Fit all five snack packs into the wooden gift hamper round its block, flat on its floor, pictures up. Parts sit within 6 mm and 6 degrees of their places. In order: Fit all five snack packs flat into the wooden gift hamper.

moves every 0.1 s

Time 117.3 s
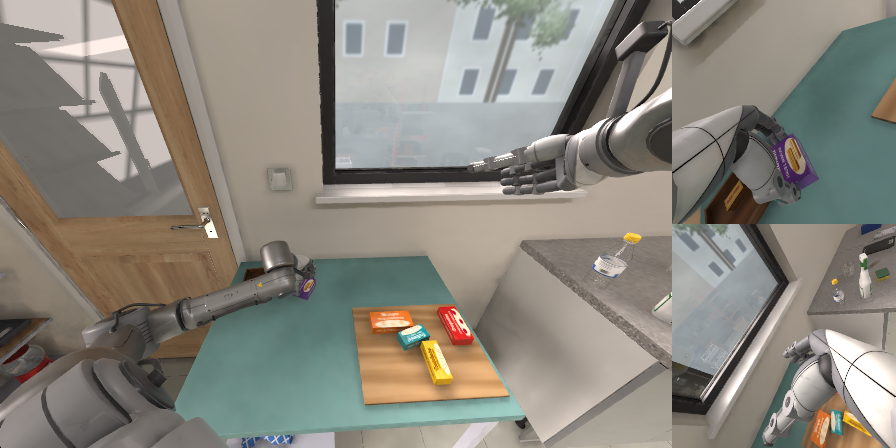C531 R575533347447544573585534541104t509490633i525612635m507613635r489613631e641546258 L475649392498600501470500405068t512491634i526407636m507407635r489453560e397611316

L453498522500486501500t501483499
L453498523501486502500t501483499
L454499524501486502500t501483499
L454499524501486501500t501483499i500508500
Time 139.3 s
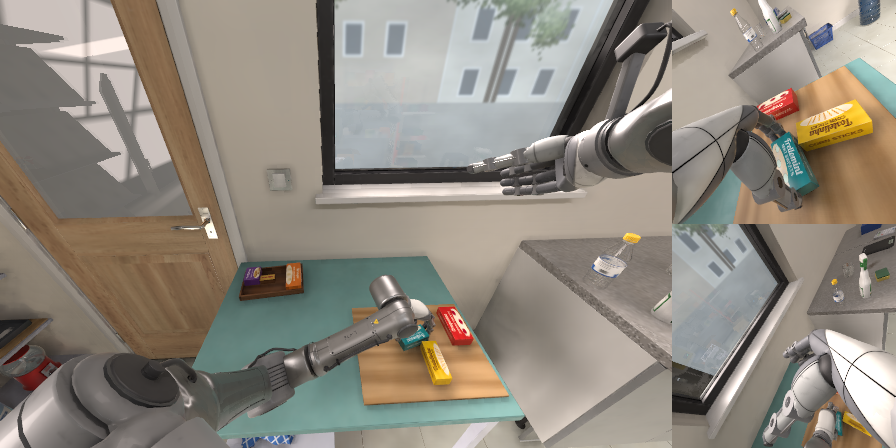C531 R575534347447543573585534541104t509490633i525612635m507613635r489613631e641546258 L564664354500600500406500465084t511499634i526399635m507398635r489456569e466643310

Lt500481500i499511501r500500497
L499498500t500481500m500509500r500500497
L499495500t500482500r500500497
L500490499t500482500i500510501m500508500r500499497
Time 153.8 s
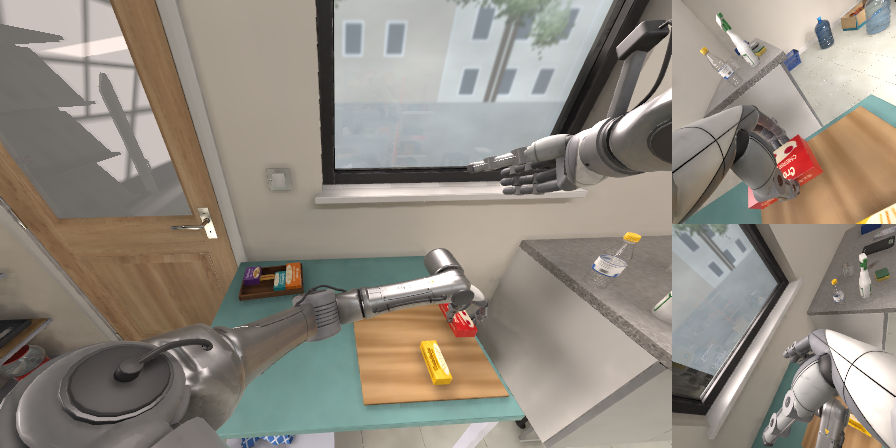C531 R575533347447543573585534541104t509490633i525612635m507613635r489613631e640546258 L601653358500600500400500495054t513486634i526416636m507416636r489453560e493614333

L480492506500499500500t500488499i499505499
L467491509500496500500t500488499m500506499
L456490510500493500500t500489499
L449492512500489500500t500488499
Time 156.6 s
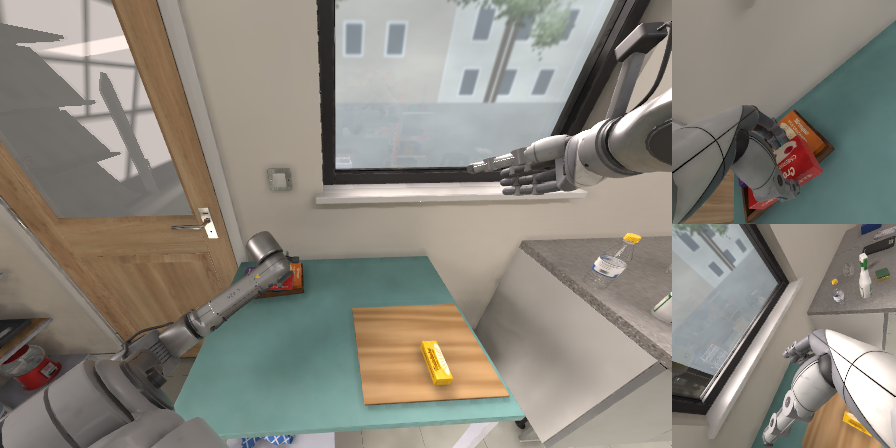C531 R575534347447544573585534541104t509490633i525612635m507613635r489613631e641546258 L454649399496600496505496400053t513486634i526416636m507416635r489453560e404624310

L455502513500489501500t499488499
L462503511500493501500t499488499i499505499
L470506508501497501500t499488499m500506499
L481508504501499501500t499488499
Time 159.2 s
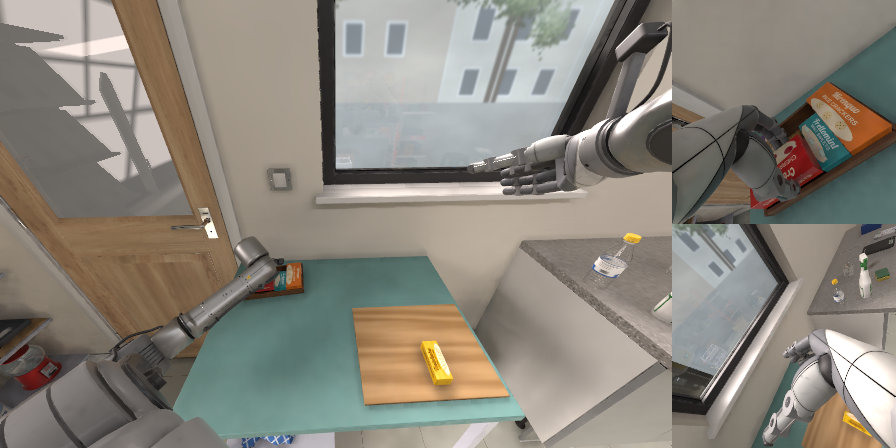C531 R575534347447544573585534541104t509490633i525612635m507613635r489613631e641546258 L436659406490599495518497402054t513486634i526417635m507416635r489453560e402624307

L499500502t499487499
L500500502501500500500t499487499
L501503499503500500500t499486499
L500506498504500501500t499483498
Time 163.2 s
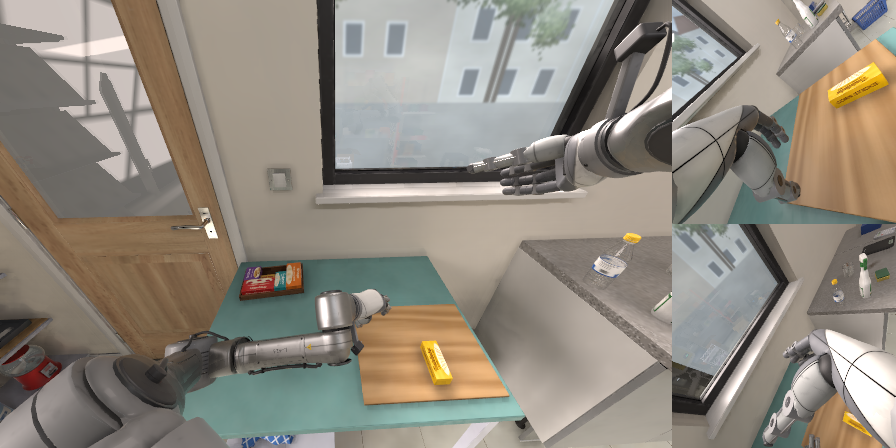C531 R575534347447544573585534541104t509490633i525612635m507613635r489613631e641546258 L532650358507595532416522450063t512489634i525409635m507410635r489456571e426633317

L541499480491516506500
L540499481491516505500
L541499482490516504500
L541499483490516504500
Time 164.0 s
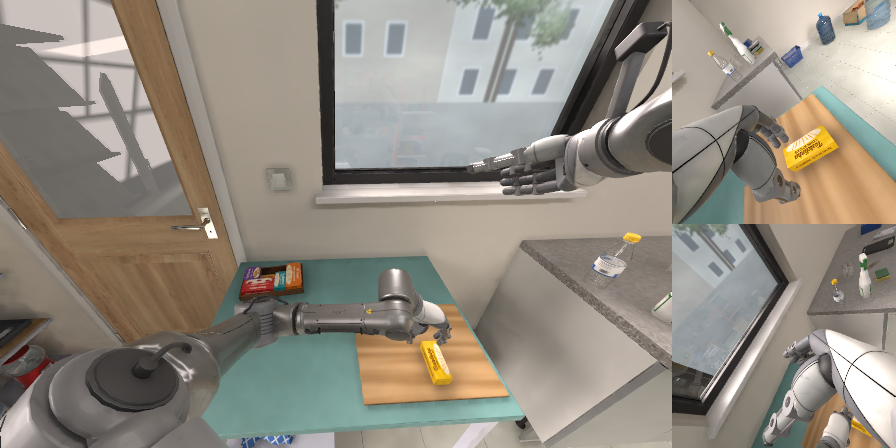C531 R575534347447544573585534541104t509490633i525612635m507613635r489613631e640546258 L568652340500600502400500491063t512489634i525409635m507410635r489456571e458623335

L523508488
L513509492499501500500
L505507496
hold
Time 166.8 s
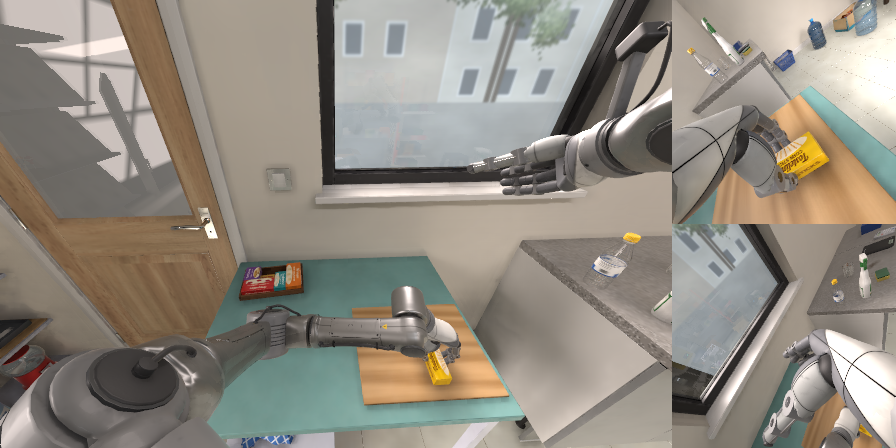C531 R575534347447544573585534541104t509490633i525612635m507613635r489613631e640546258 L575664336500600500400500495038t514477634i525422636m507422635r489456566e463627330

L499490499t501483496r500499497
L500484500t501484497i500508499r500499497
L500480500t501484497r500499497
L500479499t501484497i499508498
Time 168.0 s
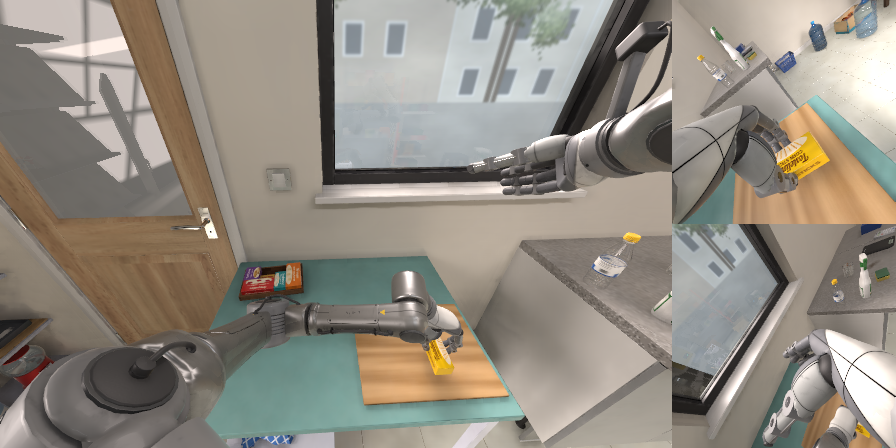C531 R575534347447543573585534541104t509490633i525612635m507613635r489613631e640546258 L573652338500600500400500494038t514477634i526422636m507422635r489454560e463623335

L472492517500496499500t501486497
L462493524500492500500t501486497
L456496527499488500500t501486497
L454498529499484499500t501486497
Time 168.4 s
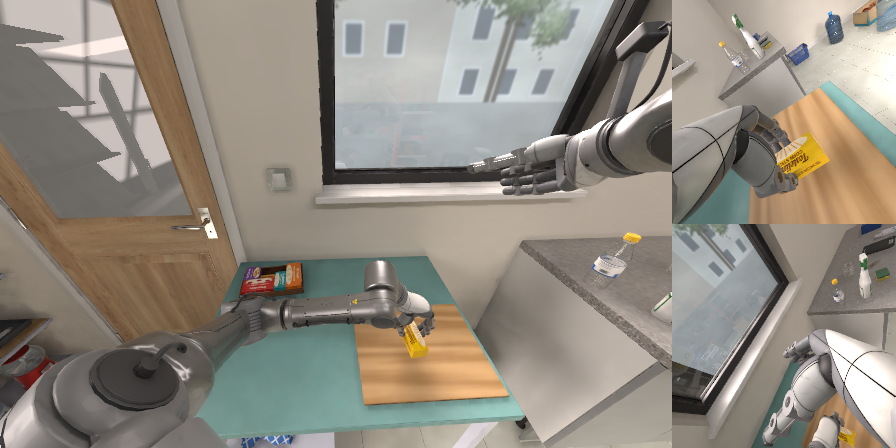C531 R575533347447543573584534541104t509490633i525612635m507613635r489613631e641546258 L557650348501600499402501480038t514477634i526422636m507422635r489454560e449622335

L454499529500482499500t501486497
L454498529500482499500t501486497
L455499529500482499500t501486497
L455500530500482500500t501486497
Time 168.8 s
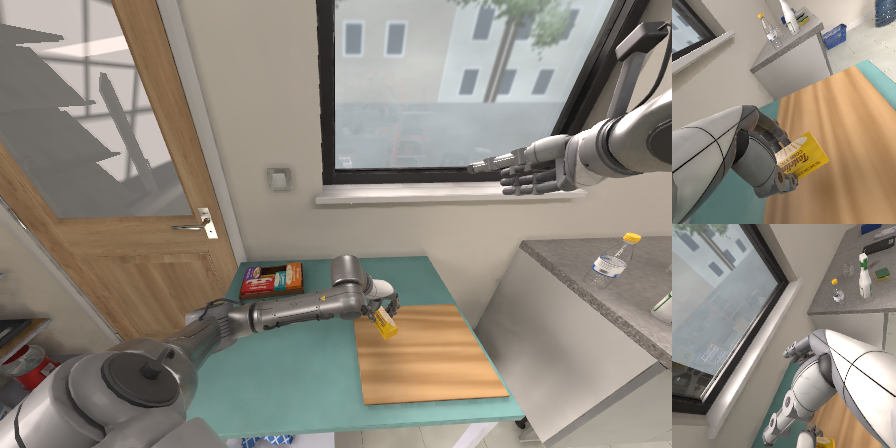C531 R575533347447544573585534541104t509490633i525612635m507613635r489613631e641546258 L537650361504600499411503454038t514477634i526422636m507422635r489454560e432623330

L455499530500482500500t501486497
L455498529500482499500t501485497
L455499527501482499500t501485497i499507498
L455499528501482500500t501485497
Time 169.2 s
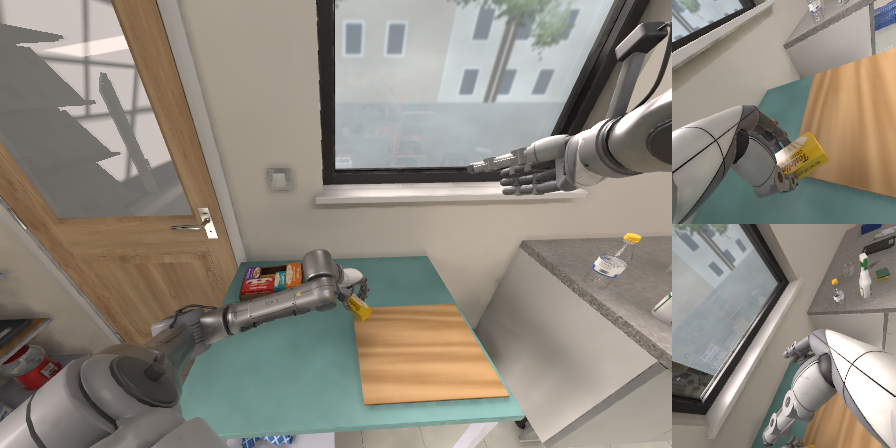C531 R575534347447544573585534541104t509490633i525612635m507613635r489613631e641546258 L517650374506600500427504432038t514477634i526423635m507422635r489454560e418622324

L454499528501482500500t501485497
L454499528501481499500t501484497i499508499
L455499528501481499500t501483497m500508498
L456499529501482500500t501483496
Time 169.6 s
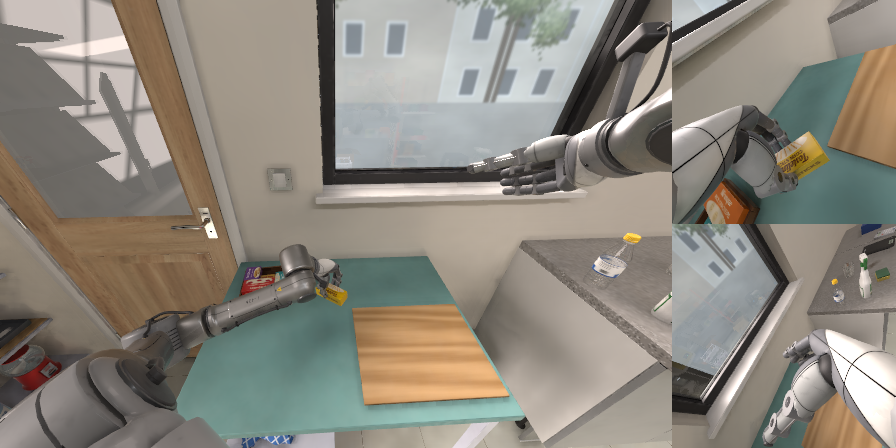C531 R575533347447544573585534541104t509490633i525612635m507613635r489613631e641546258 L498649387507600503448506415038t514477634i526422636m507422635r489454560e408621318

L456499530501482500500t501484496
L455499531501482499500t501485497
L455499530501482499500t501486497e491495496
L454499529501482500500t501486498m500507498
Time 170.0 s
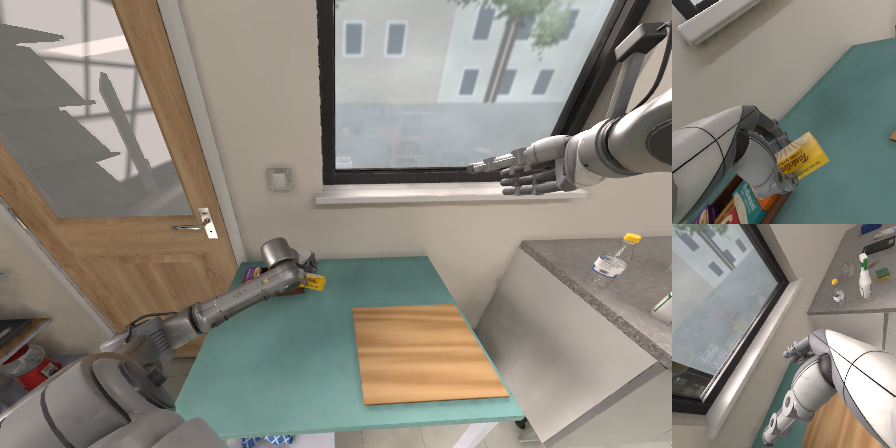C531 R575534347447544573585534541104t509490633i525612635m507613635r489613631e641546258 L478649400508600505472507404038t514477634i526422636m507422635r489454560e403619315

L455498528501482500500t501486498i499507499
L455498528501481500500t501486498
L455500528502481500500t501487497
L456501529502482500500t501488497i499506498m499506498
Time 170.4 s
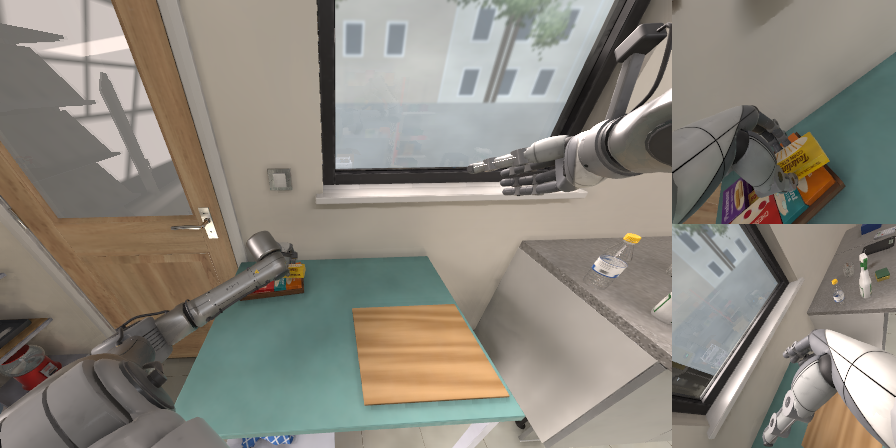C531 R575534347447544573585534541104t509490633i525612635m507613635r489613631e641546258 L460649412507599508496508400039t514477634i526423636m507422635r489454560e401618314

L457502528501485500500t501489498i499505499
L459501525501488501500t501489498m500505499
L466502521501492501500t501484497i499507499m500507498e499494506
L474503517t502483497i499508499m500508498
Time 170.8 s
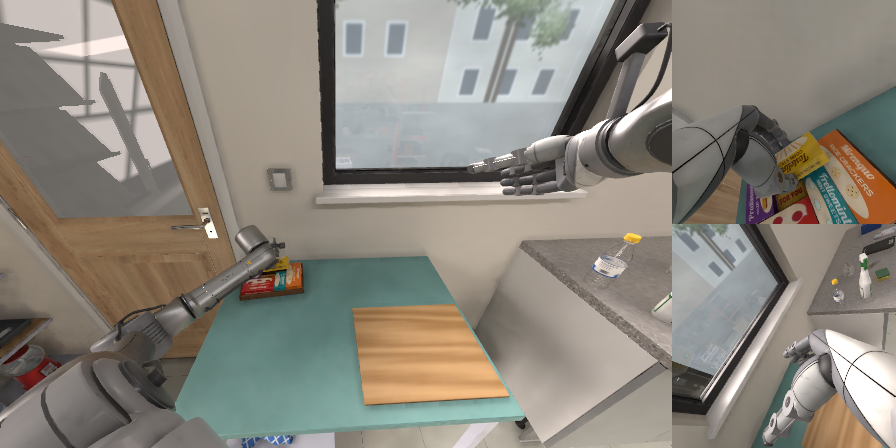C531 R575533347447544573585534541104t509490633i525612635m507613635r489613631e641546258 L441651424505599510515509401039t514477634i525422636m507422635r489454560e401616316

L484504511501499500500t502483496i499509498
L492505505t501484497
L497504501t501485497i499508498
Lt501486498
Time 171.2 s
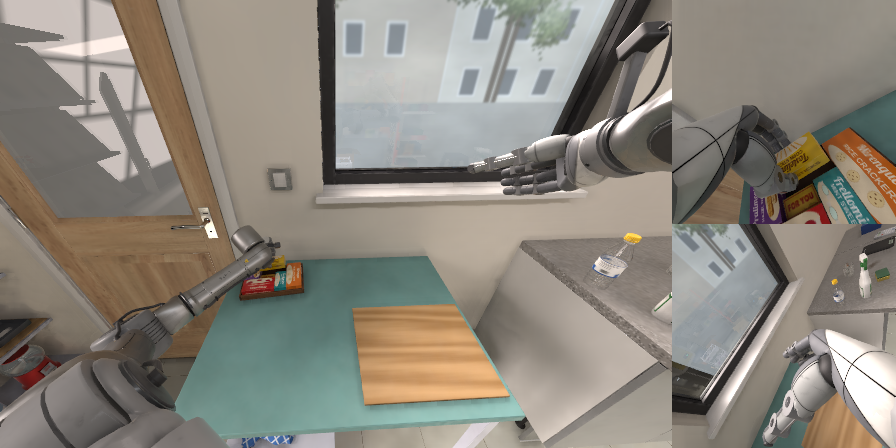C531 R575533347447544573585534541104t509490633i525612635m507613635r489613631e641546258 L438653426506599510515509402038t514477634i525423635m507423635r489454560e400615316

Lt501486498m500507498
Lt501486497i500507499
Lt501486497i500506499
Lt501487497m500506498
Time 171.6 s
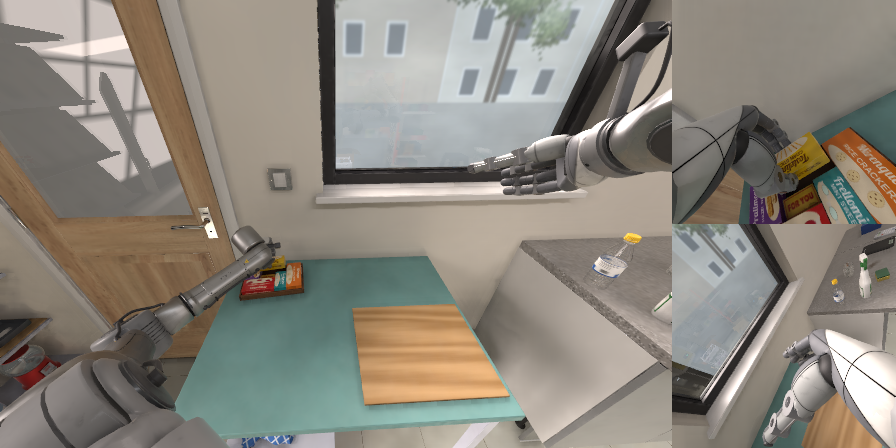C531 R575533347447544573585534541104t509490633i525612635m507613635r489613631e641546258 L438653426505599510515509402039t514477634i526423635m507423635r489454560e400615316

L501498498t501488498
Lt501488498
L501498498t501486498
hold
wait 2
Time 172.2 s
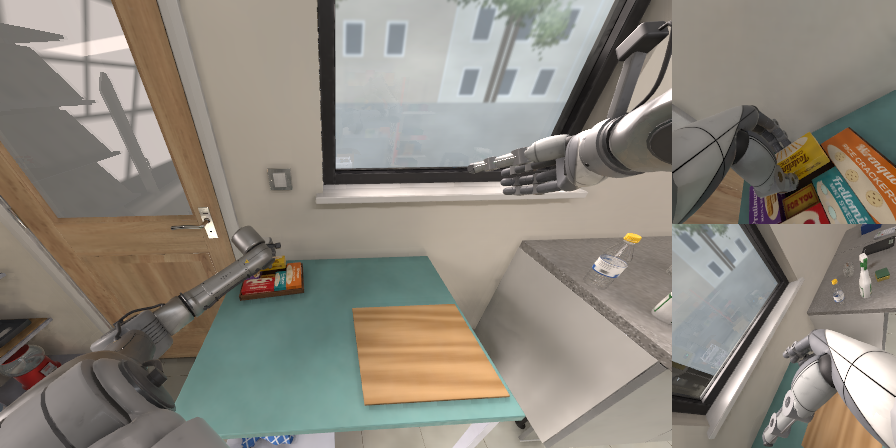C531 R575533347447544573585534541104t509490633i525612635m507613635r489613631e641546258 L438653426505599510515509402039t514477634i526423635m507423635r489454560e400616316

L501499500499499499500t501488498i499506499
L502501501498498498500i499505499
L502503501t502489498m499505499
L501504500
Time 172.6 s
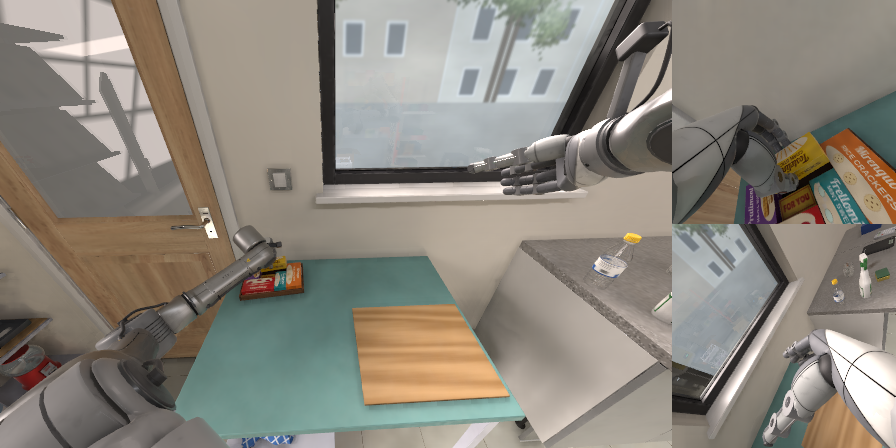C531 R575533347447544573585534541104t509490633i525612635m507613635r489613631e641546258 L439654427507599508517507402039t514477634i526423636m507422635r489454560e402616317

L498502499500500500500
L496501498
L497504498
L500507497
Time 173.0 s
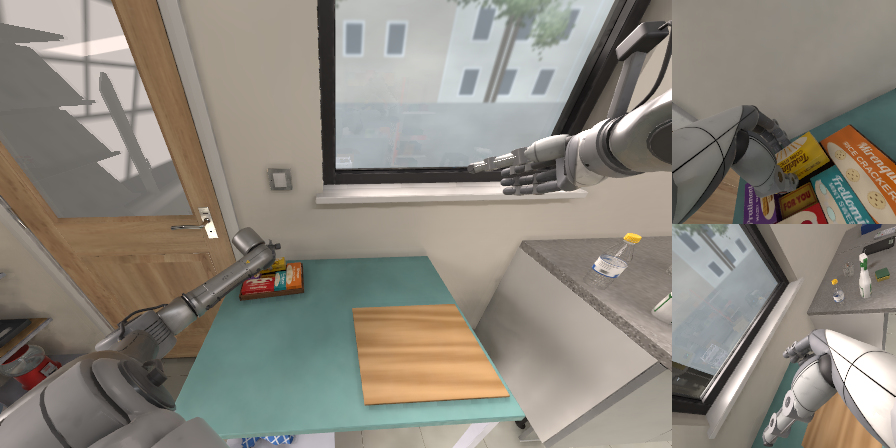C531 R575533347447544573585534541104t509490633i525612635m507613635r489613631e641546258 L438657427507599508517507402039t514477634i525423636m507422635r489454560e402616317

L501505496
L501502495
L502502497497500502500
L503505500494500504500
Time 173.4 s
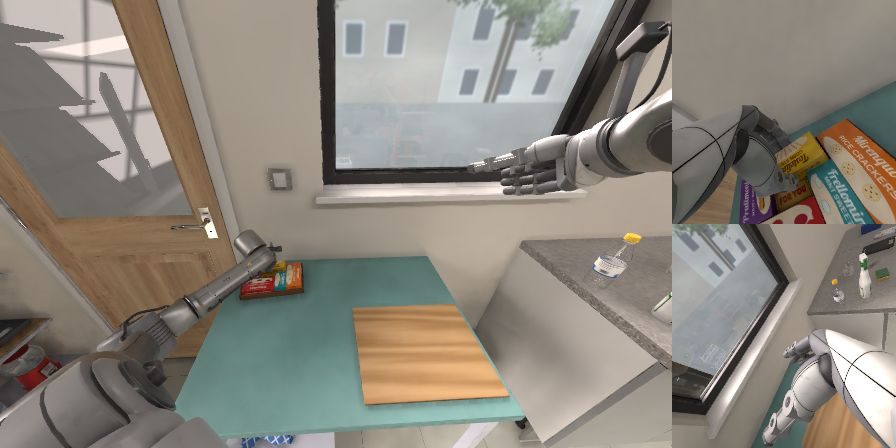C531 R575533347447544573585534541104t509490633i525612635m507613635r489613631e641546258 L438659426505600505517504402039t514477634i525422636m507422636r489454560e402617316

L503507502495500504500
L503509501496500503500t501491498i500504499
L501507500t500497500i500501500m500502500
L501504499t500501500i500499500m500499500
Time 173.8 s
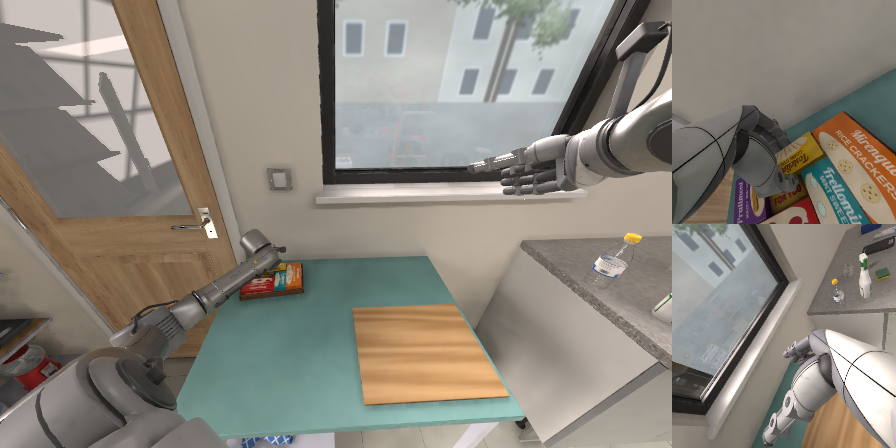C531 R575533347447544573585534541104t509490633i525612635m507613635r489613631e641546258 L439663427502600500517500401040t514478634i526422636m507422636r489454560e405617320

L500501498
Lt500501500i500499500m500499500
Li500499500m500499500
Lt499504500i500497500m500497500
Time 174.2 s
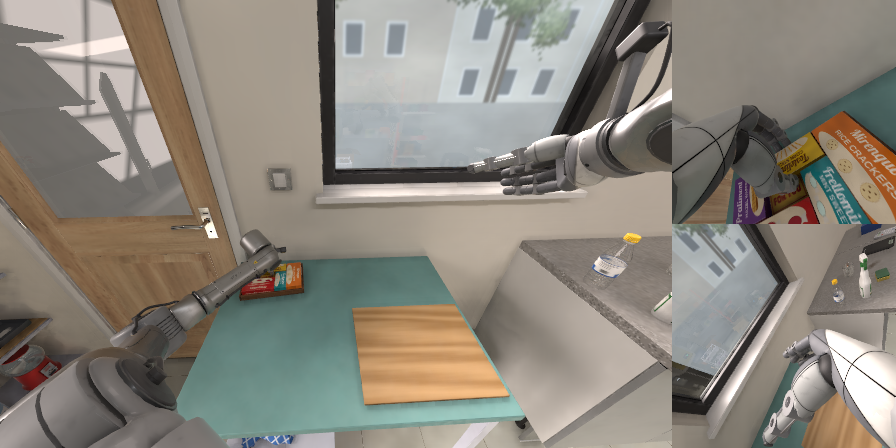C531 R575533347447544573585534541104t509490633i525612635m507613635r489613631e641546258 L439663427502600500517500401043t514478634i526420636m507420636r489454560e406617320

Lt499505500i500497500m500497500
Lt499505500
Lt499505500
L500498498t499507500i500497500m500497500r500502504
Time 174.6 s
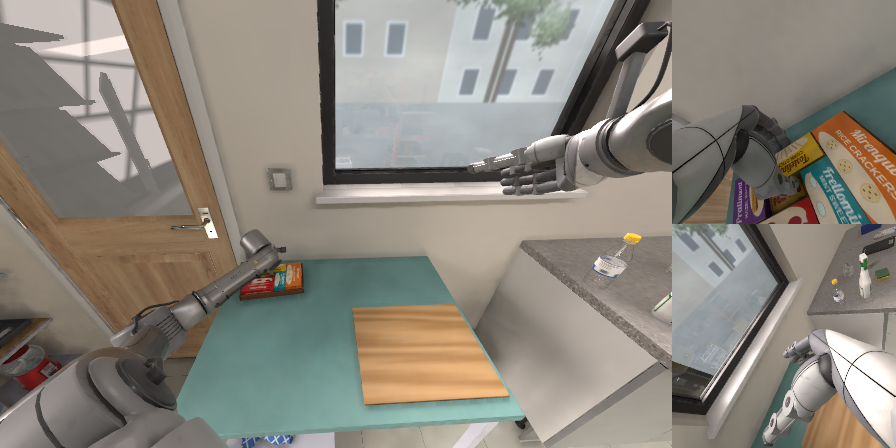C531 R575533347447544573585534541104t509490633i525612635m507613635r489613631e641546258 L439663427502600500517500401048t513481634i526417636m507417636r489454560e406617320

L500495498i500498500r500501506
L500488499t499503500r500501506
L500479498501501500500i500498500m500498500r500501506
L500469494503503501500t500502500i500495500m500495500r500501505
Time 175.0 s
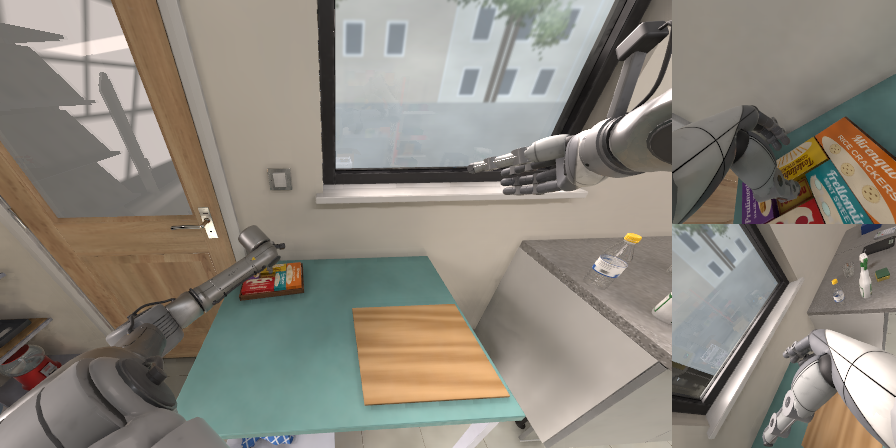C531 R575533347447544573585534541104t509490633i525612635m507613635r489613631e641546258 L439657426502600501516501401057t512487634i526414636m507414636r489456569e404615320

L498464488506504503500t499505500i500491500m500492500
L496465481510506504500t499508500i500490500m500490500e475491483
L494471474512509504500t498510500i500489500m500490500
L493476470513510504500t498511500i500489500m500489500
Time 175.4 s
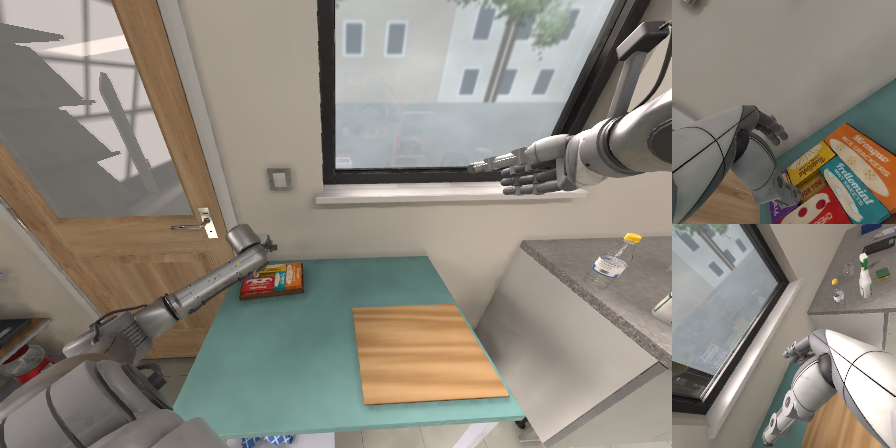C531 R575533347447544573585534541104t509490633i525612635m507613635r489613631e641546258 L436643418497599517505517402079t511496634i526401636m507401636r489456571e394612312

L493480467513509505500t498511499i500489499m500489499r500500501
L493485464513509505500t499509499i500493500m500490499
L493488464513509504500i500494500
L493491468511508503500
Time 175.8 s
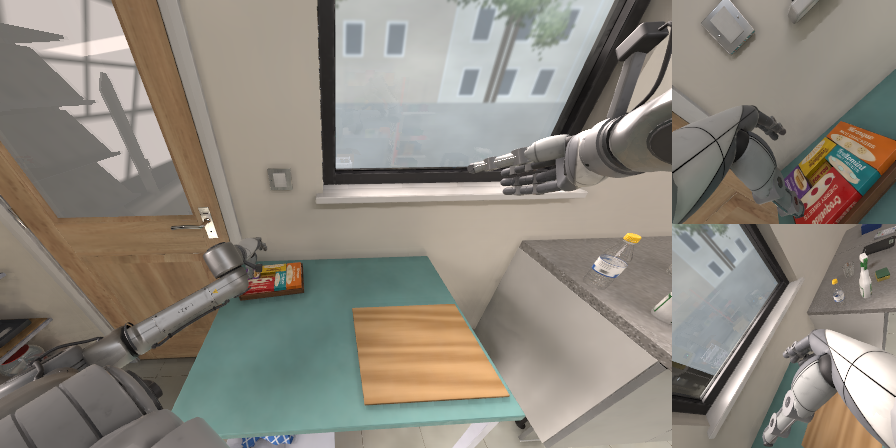C531 R576533347447544573584534542104t509490633i525612635m507613635r489613631e641546258 L433637405494593536491536407101t509507633i526390636m507390635r489456572e383613295

L494493474508506503500
L496496481504503502500
L497498487502501501500
hold
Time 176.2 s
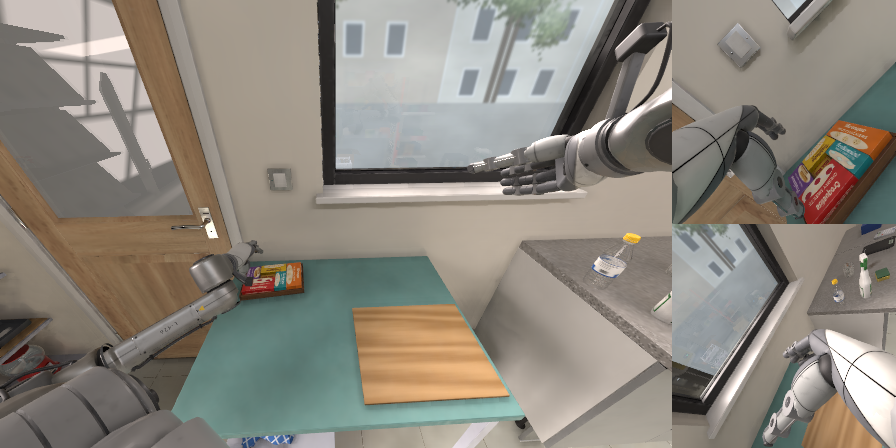C531 R576533347447544573585534541104t509490633i525612635m507613635r489613631e641546258 L431635398493590542486541410102t509507633i526390636m507390635r489456572e380614284

hold
hold
hold
hold
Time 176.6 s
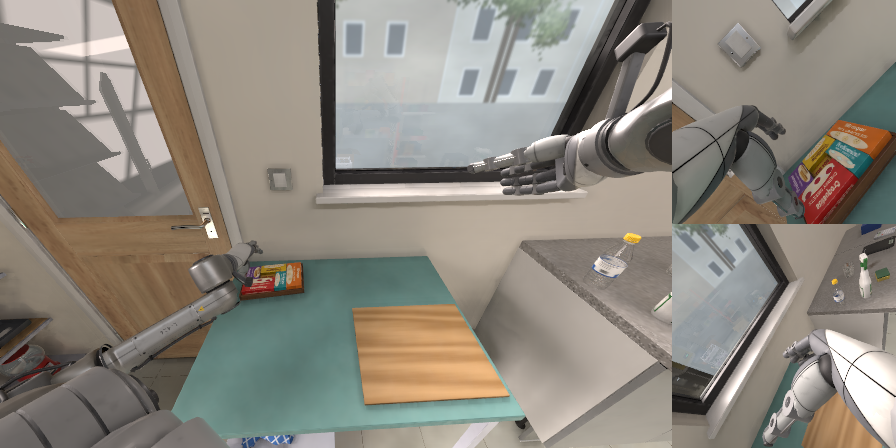C531 R576533347447544573585534541104t509490633i525612635m507613635r489613631e641546258 L431635398493590542486541410102t509507633i526390636m507390635r489456572e380614284

hold
hold
hold
hold
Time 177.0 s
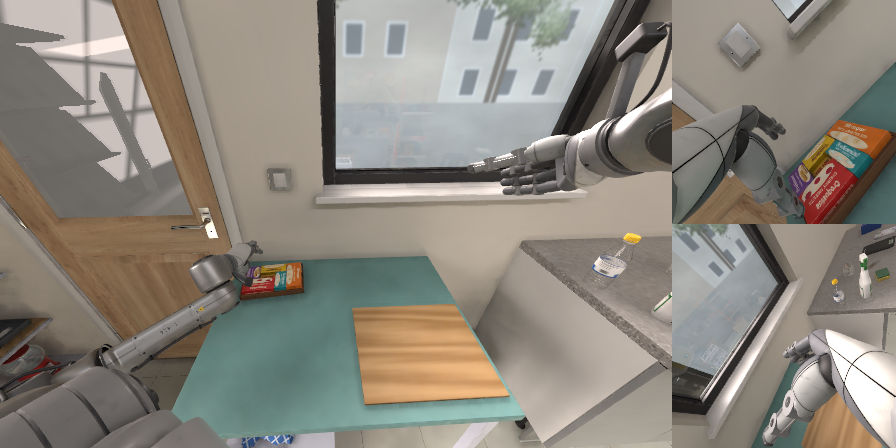C531 R576533347447544573585534541104t509490633i525612635m507613635r489613631e641546258 L431635398493590542486541410102t509507633i526390636m507390635r489456572e380614284

done
